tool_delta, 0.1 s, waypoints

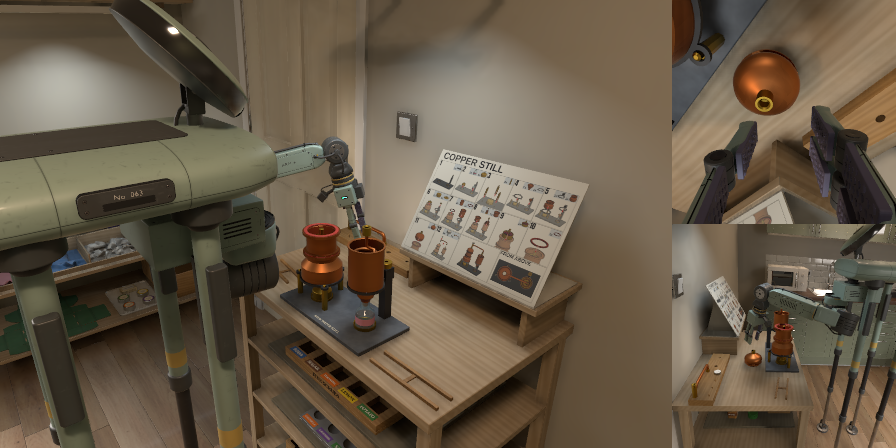R 61 553 1300, 27 96 -4, 17 -1 99, 43. Base. Camera 715, 0 38 93, 100 0 0

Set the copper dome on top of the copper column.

R490477546499496495500 B499500500
